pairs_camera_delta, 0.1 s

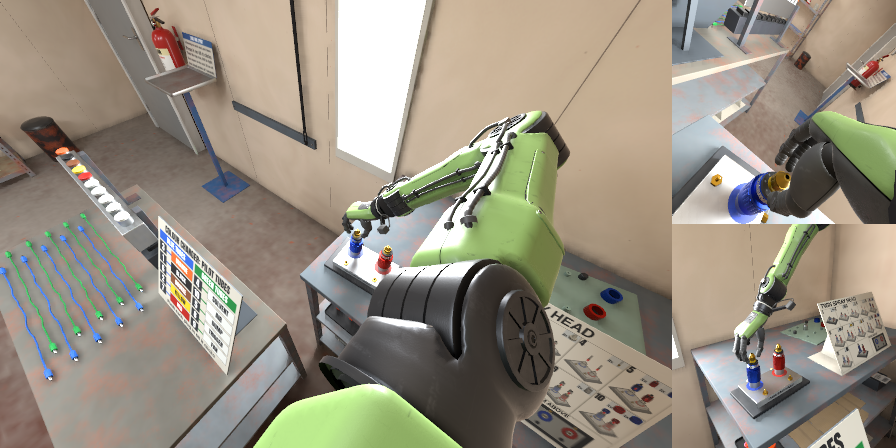R 67 25 834, 1 61 79, -84 -42 34, 32, tips 14 23 125, 24 70 126, 6 71 125, -10 41 66. Base. Head -52 50. Camera 1643, 0 -64 -77

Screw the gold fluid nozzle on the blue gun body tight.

position x=+0 y=+0 z=-1 rotation rx=+3.0 ry=-4.1 rz=-6.4 thumb thumb_x=+0 thumb_y=+0 thumb_z=+0 index index_x=+0 index_y=+1 index_z=+0 middle middle_x=+0 middle_y=+0 middle_z=+0 ring ring_x=+0 ring_y=+0 ring_z=+0 | base forward=+0 left=+0 turn_left=+0.0
